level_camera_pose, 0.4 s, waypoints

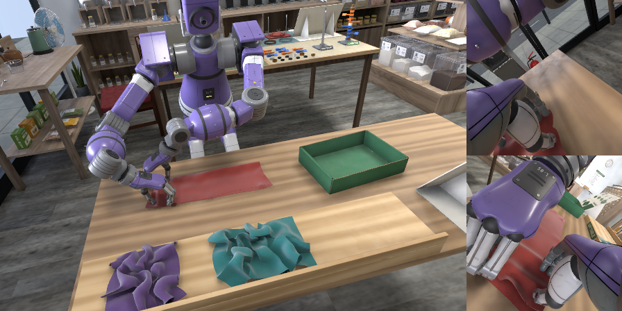R -291 641 697, 6 100 1, 97 -6 22, 33, tips 16 24 124, 21 72 125, 4 72 125, -13 73 122. L -315 642 798, 1 100 0, 98 -1 22, 31, tips 15 -24 124, 21 -71 125, 4 -69 125, -13 -72 122. Base. Camera 658, -4 57 82, 100 7 0
R427660424506600501597494522033t500500500i500500500m500500500r500500500 L421661449501600500598499522031t500500500i500500500m500500500r500500500 B500500500

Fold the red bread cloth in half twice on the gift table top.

R426661424506600502597494522057t499481500i500506500m500506500r500506499 L420661449503600501597497522055t500510500i500487500m501485501r500494500 B499500500
